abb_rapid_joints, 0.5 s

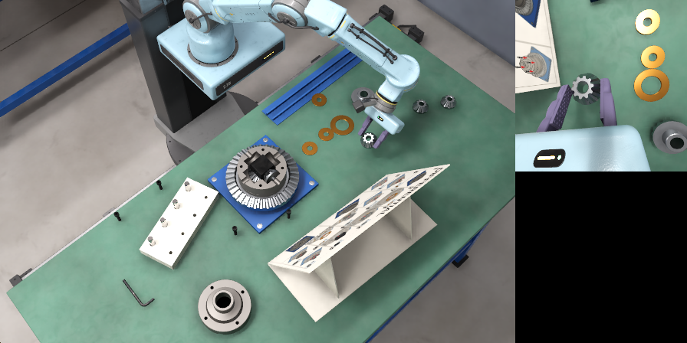R joints -6 51 18 73 -79 95 -80, 666 55 86, 0 -61 -80, -100 0 0, 45. Torso joints 487. Base. Camera 1175 -712 1453, -39 30 -87, 66 75 -4
MoveAbsJ [-6.1,51.1,18.5,72.6,-78.9,95.4,-79.8], vmax, fine, tool0;
g_MoveTo 44.6;
Set_torso [486.9];
Set_base [0.0,0.0,0.0];

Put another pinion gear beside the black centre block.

MoveAbsJ [8.1,42.5,27.2,81.1,-66.7,85.0,-82.7], vmax, fine, tool0;
g_MoveTo 35.1;
